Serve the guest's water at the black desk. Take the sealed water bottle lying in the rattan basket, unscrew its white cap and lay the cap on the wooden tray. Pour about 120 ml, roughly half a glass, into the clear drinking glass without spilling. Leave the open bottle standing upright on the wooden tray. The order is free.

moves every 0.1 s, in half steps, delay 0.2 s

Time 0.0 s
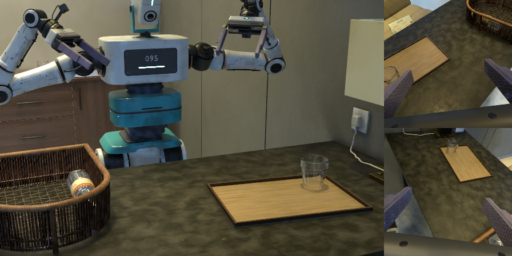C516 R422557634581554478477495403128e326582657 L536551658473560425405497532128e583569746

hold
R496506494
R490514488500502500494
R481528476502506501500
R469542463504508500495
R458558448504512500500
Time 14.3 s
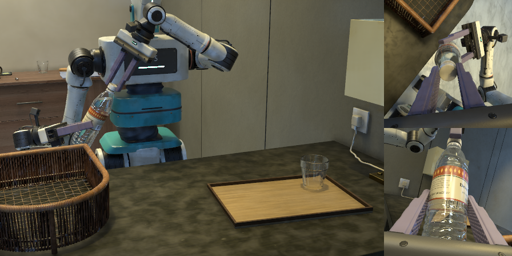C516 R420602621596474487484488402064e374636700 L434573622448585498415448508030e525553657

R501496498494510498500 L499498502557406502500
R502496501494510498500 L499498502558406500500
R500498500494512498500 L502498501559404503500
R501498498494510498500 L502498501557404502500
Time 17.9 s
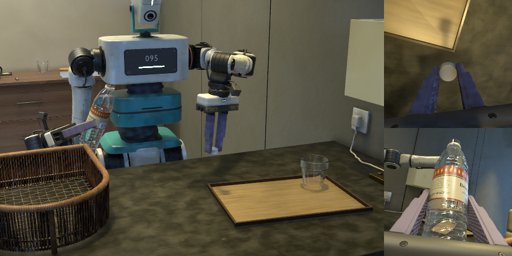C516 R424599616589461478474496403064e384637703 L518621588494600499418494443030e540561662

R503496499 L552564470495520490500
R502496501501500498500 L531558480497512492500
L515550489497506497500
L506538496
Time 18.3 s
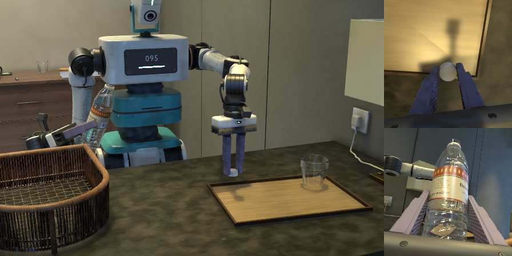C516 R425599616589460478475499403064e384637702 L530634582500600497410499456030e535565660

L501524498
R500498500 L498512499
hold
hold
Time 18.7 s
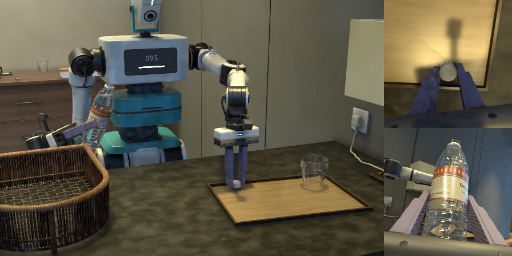C516 R425598616589460478475499403064e385637702 L531641581500600496410499457030e533569659

hold
L500500500
L500504500
L500506500
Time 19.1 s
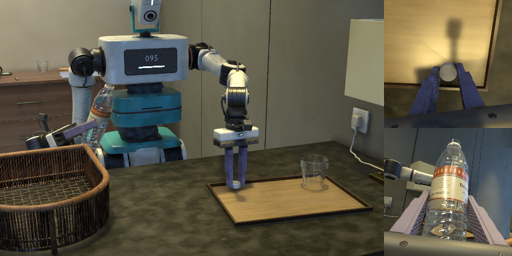C516 R425599616589460478475499403064e384637702 L531641581500600496410499457030e533569659

L500508500
L500510500
L499510502
L499510502
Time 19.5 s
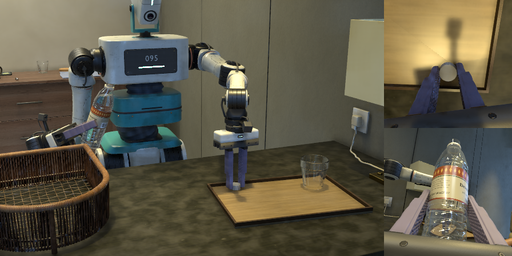C516 R425598616589460478475499403064e384637702 L531643581500600496410499457030e532570659

L499514502
L500500500
hold
hold
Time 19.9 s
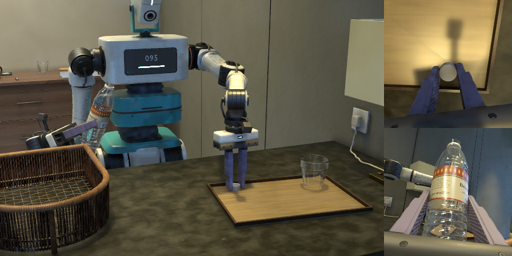C516 R425598616589460478475499403064e384637702 L531643581501600496410499457030e532570659

hold
hold
hold
L499500502500500500520
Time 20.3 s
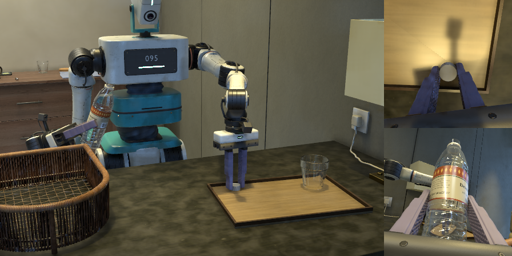C516 R425598616589460478475499403064e384637702 L531643581500600496410499457030e532570659

hold
L502500501
hold
L500500500
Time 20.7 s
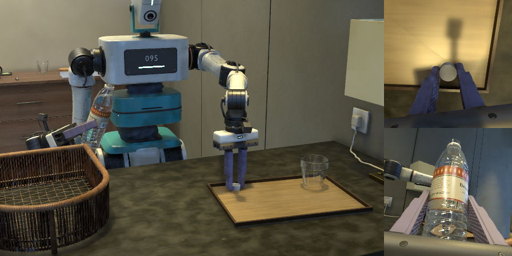C516 R425598616589460478475499403064e384637702 L531643581500600496410499457030e532570659

hold
L500496500
L500488500
L497476501500500500505
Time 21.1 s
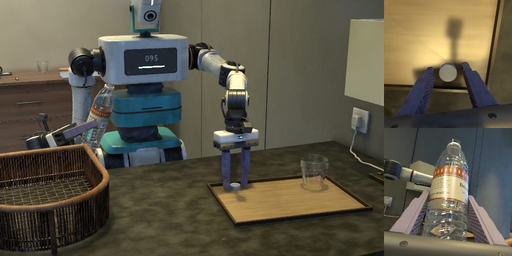C516 R425598616589460478475499403064e384637702 L531643581500600496410499457050e532570659

L496464500498502499500
L487454499493506502512
L472446500486512508500
L452444501481522512508
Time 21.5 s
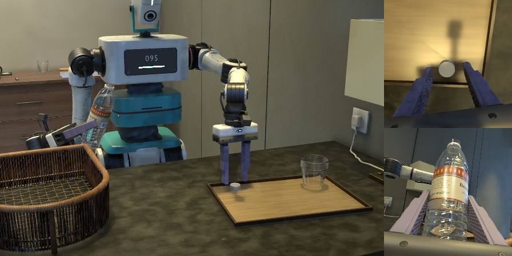C516 R425599616589460478475499403064e384637702 L530635581500600494409498459062e537567660

L435448503475528516500
L421450504470532518509
L414448508466536521500
L408442512464538523509
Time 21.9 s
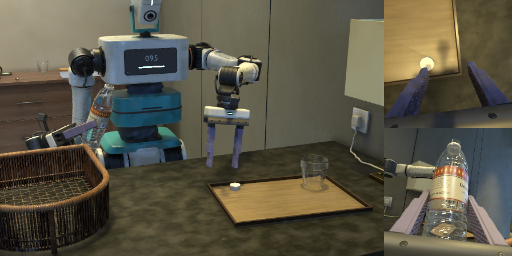C516 R425599616589460478475499403064e384637702 L518625582489597479404484476079e548566666

L404438515464540523500
L403436519464540523508
L406436522466538521500
L410438528467536520508
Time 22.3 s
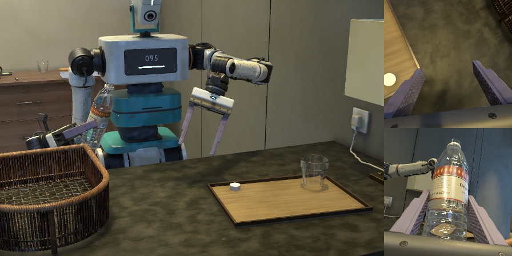C516 R425598616589460478475499403064e384637702 L498612585466585460406467511096e558569674

L407440536466536521500
L405444543466536521500
L405452554467536520500
L406458561467534520500
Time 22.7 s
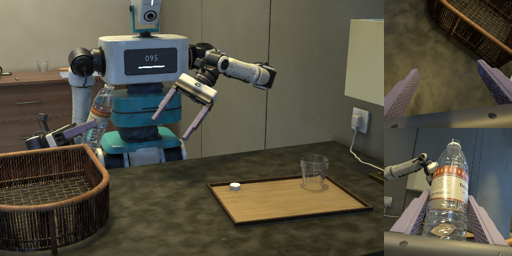C516 R425598616589460478475499403064e384637702 L478598592442566453420461545104e562574679

L413466566470532518500
L416470569471532519500
L413472572471532519500
L413476566472530517500
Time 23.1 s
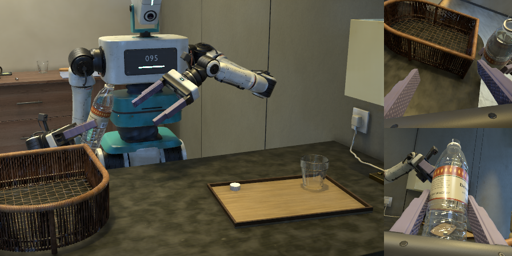C516 R425598616589460478475499403064e384637702 L458590605423546457440466572104e563582682

L415484549478524513500
L422496526486516510500
L428508505492510505500
L435516490
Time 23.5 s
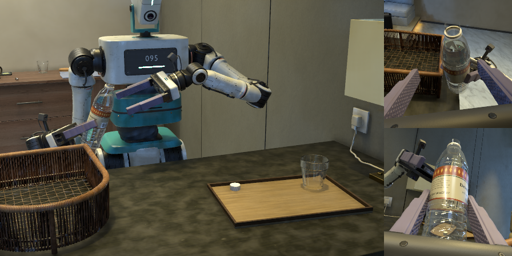C516 R425598616589460478475499403064e384637702 L439585618410529466459475588104e558591682

L441518482
L449514481
L461510485
L474508490
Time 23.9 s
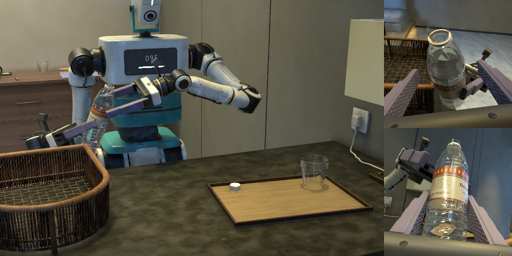C516 R425598616589460478475499403064e384637702 L425589615409527469462477590104e548595675

L484506496
L493502497500500500460
L498500499500500500460
L500500500500500500460
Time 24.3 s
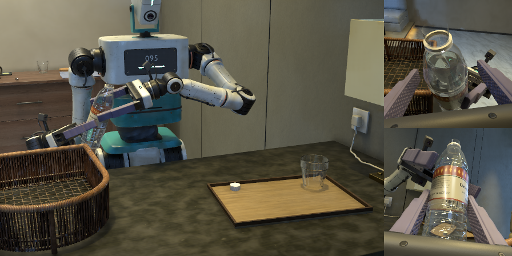C516 R425599616589460478475499403064e384637702 L420590613409527469462477590104e543595672

hold
L500500500500500500460
L500500500500500500460
L499500502500500500460
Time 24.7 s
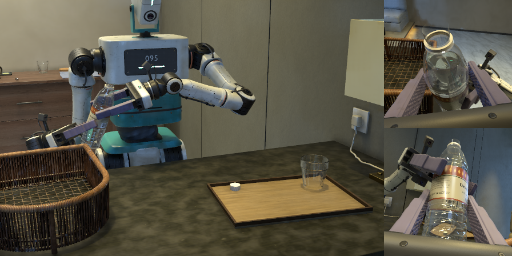C516 R425598616589460478475499403064e384637702 L420590613409527469462477590064e542595671

L499498502500500500460
L499498502500500500490
L499500502500500500490
L499500502500500500490
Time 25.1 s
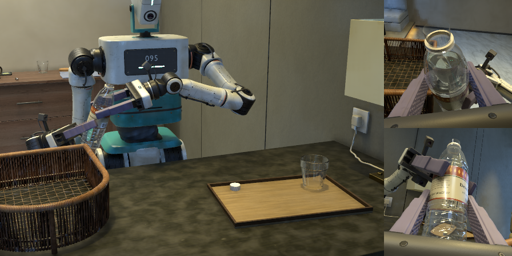C516 R425598616589460478475499403064e384637702 L420590613409527468462477589064e542595671

hold
hold
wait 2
R500500500500500500533
hold
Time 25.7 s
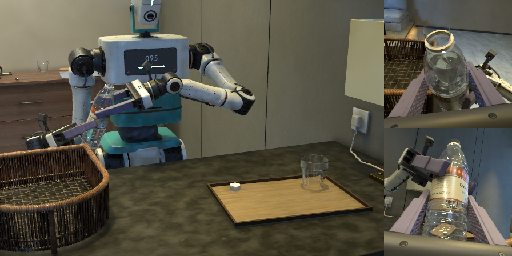C516 R425598616589460478475499403064e384637702 L420590613409527468462477589064e542595671

hold
hold
hold
hold
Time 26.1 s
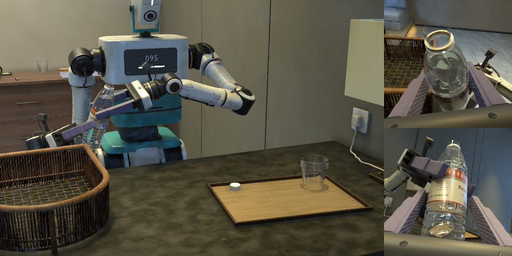C516 R425598616589460478475499403091e384637702 L419591613409528469462477589064e542595671

R497502501
R490504503
R481510506 L504496500
R467516509 L511498500500498500500
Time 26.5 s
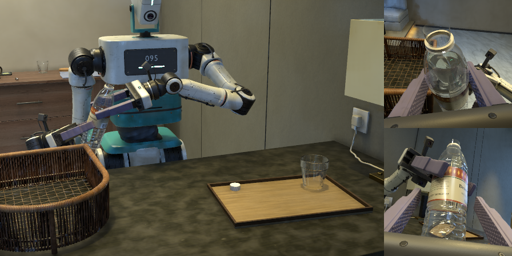C516 R425599616589460478475499403097e384637702 L419591613409528468462477589064e542595671

R458518510 L522500498501496496500
R455520511501500503500 L539504493502492494500
R469516508500500504500 L557506491503490493500
R496506499501498509500 L569510492506488489500
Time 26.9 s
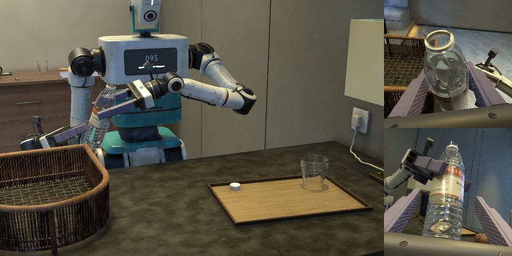C516 R418602617589460478475499403097e381637703 L422591613410529467460477589064e544595672

R529492485501496513500 L579510489507486488500
R561480474503496516500 L586510488506484485500e551470528
R582472469504496519500 L593512486506484485500
R594466467503496520500 L595512487506484485500
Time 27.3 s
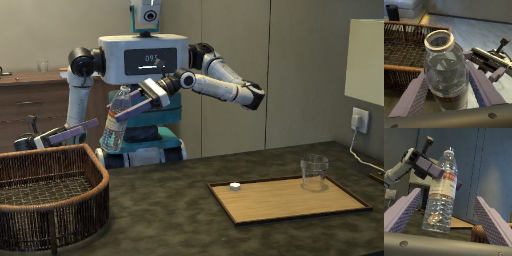C516 R417603617592466479477498403097e377636702 L436593611416538460450477584064e553591677

R597464464504494523500 L590512487506484485500
R595464463504494523500 L588510488508484486500
R594468465503496520500e500498416 L587510490508484486500
R596472468503498520500e509494414 L590512489506482485500
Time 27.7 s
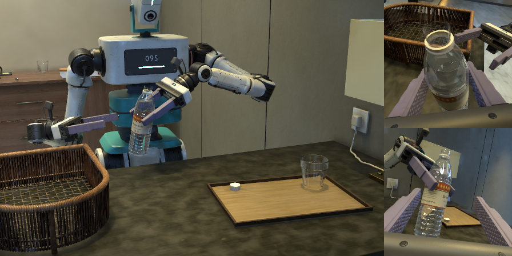C516 R439595608597483483482498402097e375637686 L459597607429550452436481575064e565584686

R599478471503498520500e514490411 L594512489506482485500
R600490474504498519500e525488417 L594510489508484484500
R604502475503498516500e538488429 L594510489508484484500
R608514481503498514500e548488441 L590510489506484485500
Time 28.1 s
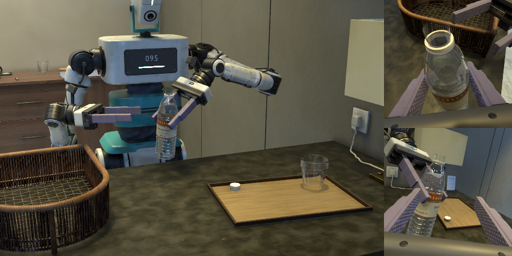C516 R458590602599497485485497401097e376636672 L477599605440559446426485566064e570581691

R611522484503498514500e557490451 L589510491505484487500
R612526487501498513500e563488458 L592510490506484485500
R613526485502498511500e566484461 L593510490506482483500
R612526487502498511500e570482462 L595510491506482483500
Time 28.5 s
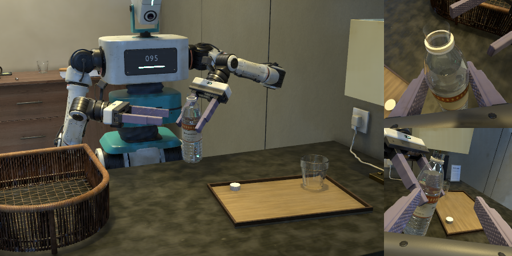C516 R481593597599508488488498401097e386633658 L497602603454568443418491556064e574576697

R612526487501498513500e574478464 L593510490506482485500
R612526487501498513500e575472466 L590510493508484486500
R610526486502498511500e576466469 L587510496508482484500
R609526488502498511500e575462471 L586508498507480481500
